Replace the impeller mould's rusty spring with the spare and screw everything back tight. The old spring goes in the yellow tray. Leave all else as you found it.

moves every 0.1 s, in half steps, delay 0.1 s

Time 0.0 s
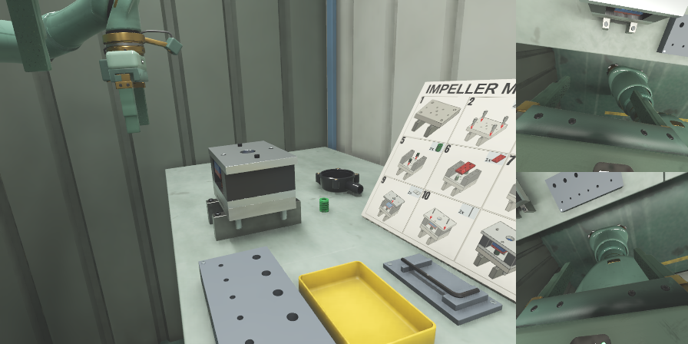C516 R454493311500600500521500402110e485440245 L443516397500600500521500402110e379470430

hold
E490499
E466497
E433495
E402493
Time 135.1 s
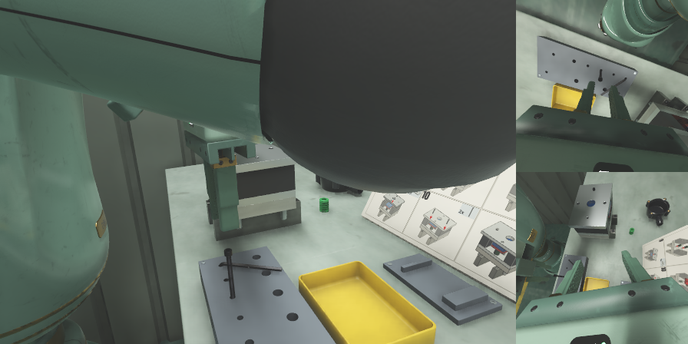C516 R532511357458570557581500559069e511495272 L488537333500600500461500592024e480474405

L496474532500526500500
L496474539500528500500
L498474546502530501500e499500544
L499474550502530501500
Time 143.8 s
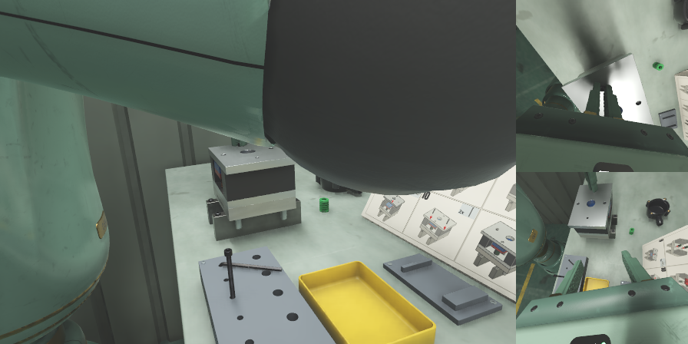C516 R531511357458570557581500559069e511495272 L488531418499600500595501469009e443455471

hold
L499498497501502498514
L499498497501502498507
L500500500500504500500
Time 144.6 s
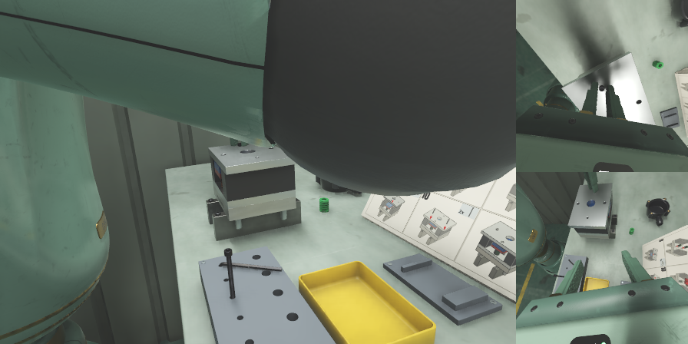C516 R532511357458570557581500559069e511495272 L488531418500600500590500457016e443456471

L500500500500604500500
L499500502500604500500
L498500499500604500500
L498500499500604500500
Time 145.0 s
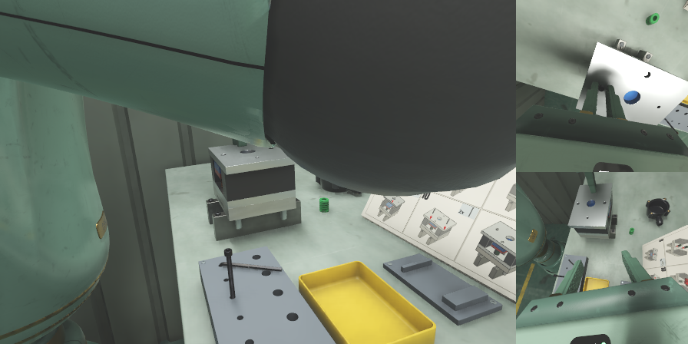C516 R532511357458570557581500559069e511495272 L488531418500600500526500403016e442463473

L500500500500604500500
L500500500500606500500
L500498500500604500500
L500498500500604500500
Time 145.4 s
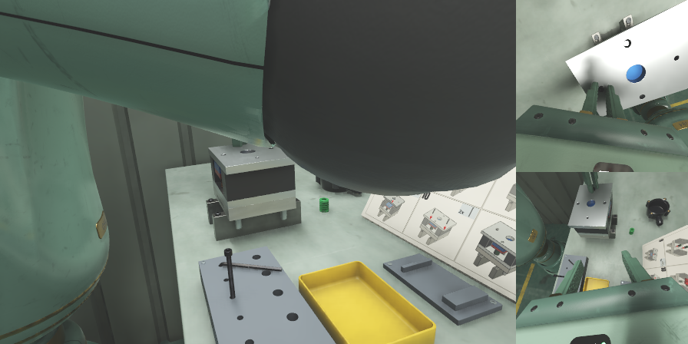C516 R532511357458570557581500559069e511495272 L488531418500600500458500409016e442467474

L498500499500604500500
L498500499501604498500
L498498499501606498500
L498498499500606500500
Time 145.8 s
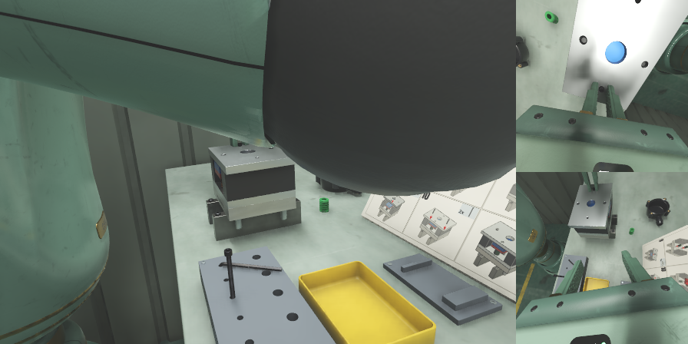C516 R532511357458570557581500559069e511495272 L488531418500600500403500477016e442473474

L500498500500604500500
L500500500500604500500e501532498
L498500499500604500500
L498500499501604498500
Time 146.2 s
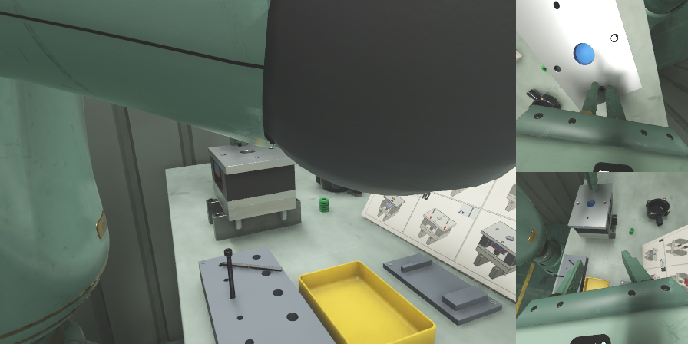C516 R532511357458570557581500559069e511495272 L488531418500600500411500545016e442478474

L498500499501604498500
L500500500500604500500
L500500500500604500500
L498500499500606500500
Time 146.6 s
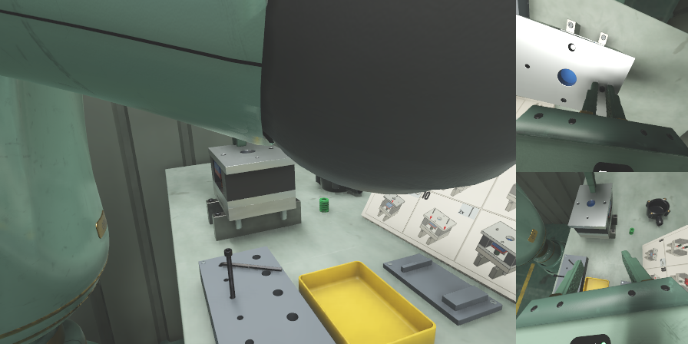C516 R532511357458570557581500559069e511495272 L488531418500600500470500595016e442484474

L498500499500606500500
L501500498500604500500
L501500498500604500500e501536492
L498500499500604500500
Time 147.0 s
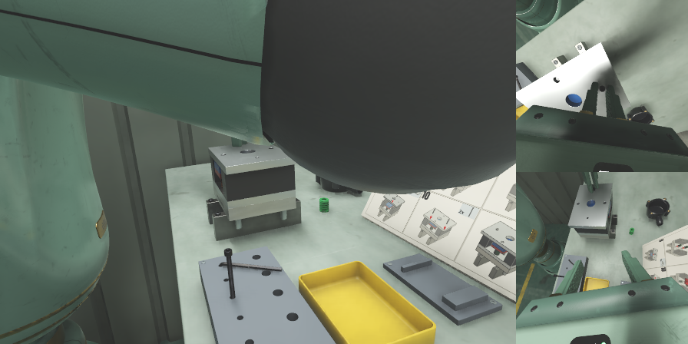C516 R531511357458570557581500559069e511495272 L488531418500600500548500588016e442489472

L498500499500604500500
L500500500500602500500
L500500500500582500500
L498500499500558500500
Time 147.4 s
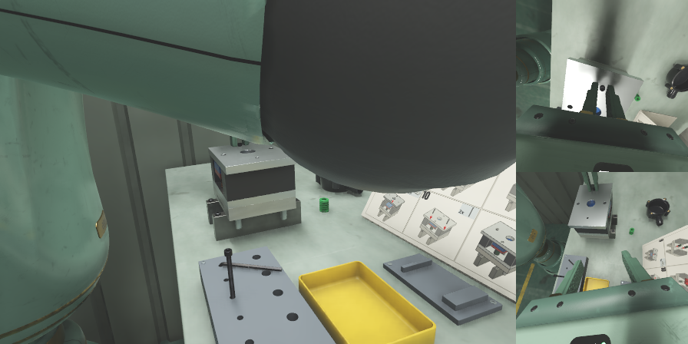C516 R532511357458570557581500559069e511495272 L488531418500600500598500520016e442497470

L498498499500532500500
hold
L500500500
hold
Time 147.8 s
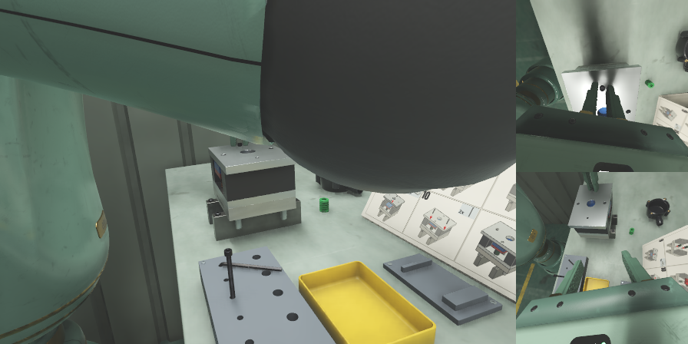C516 R532511357458570557581500559069e511495272 L488531418500600500600500500016e442498470

L498500499500500500485
L498498499
hold
hold
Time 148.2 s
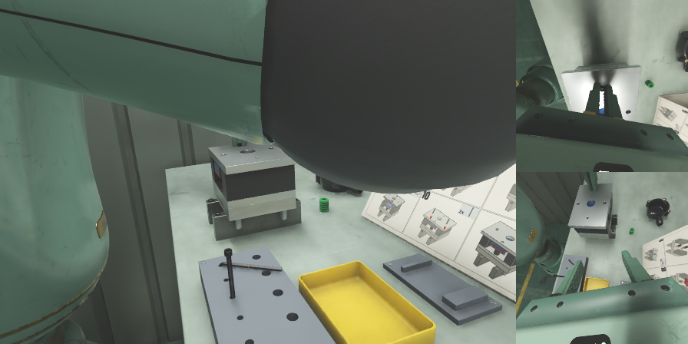C516 R532511357458570557581500559069e511495272 L488532418499600500600501500009e442498469

L500498500501496498500
L500498500501476498500
L500498500500454500500
L500498500500428500500e500484506
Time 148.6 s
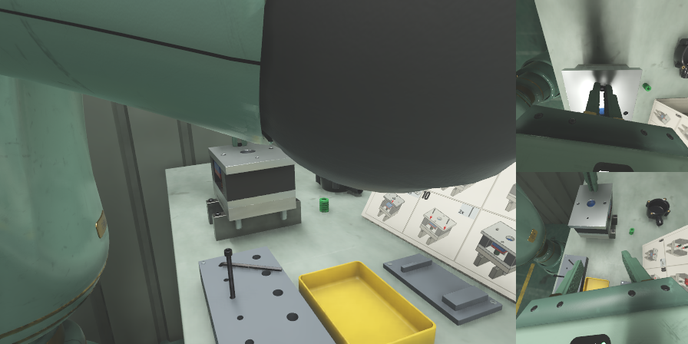C516 R531511357458570557581500559069e511495272 L488532418500600500599500513009e442498470

L500498500500406500500
L500498500500396500500
L498498499500394500500
L498498499500396500500
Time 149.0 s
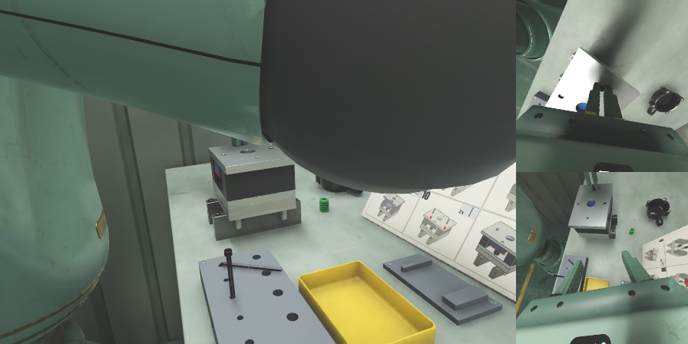C516 R531511357458570557581500559069e511495272 L488532418500600500567500575009e442493472

L498498499500396500500
L499498497500396500500
L499498497500396500500e503476503
L499496497500396500500
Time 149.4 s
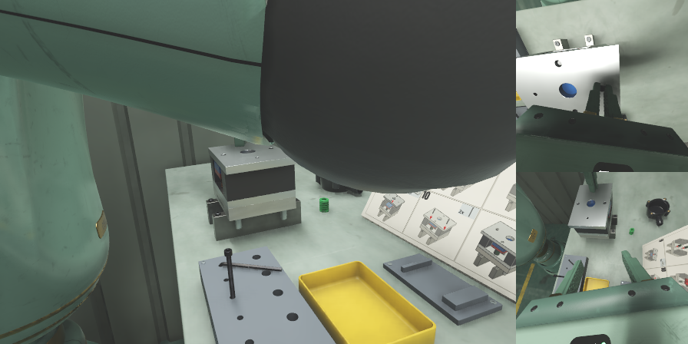C516 R531511357458570557581500559069e511495272 L488531418500600500493500600009e442486473

L499496497499396502500
L499496497500396500500
L499496497500396500500
L499496497500396500500
